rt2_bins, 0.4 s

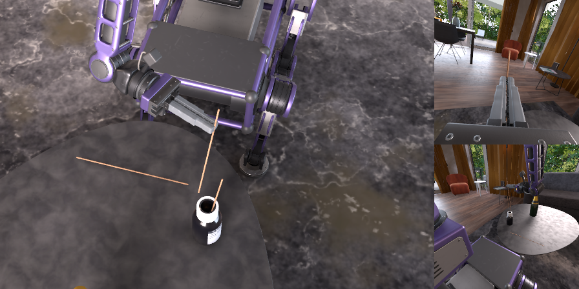R 601 117 800, 33 94 -6, 94 -32 13, 2. Camera 1350 283 1971, -52 -10 -85, -25 97 3

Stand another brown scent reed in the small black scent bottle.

0 130 136 129 139 125 125 255
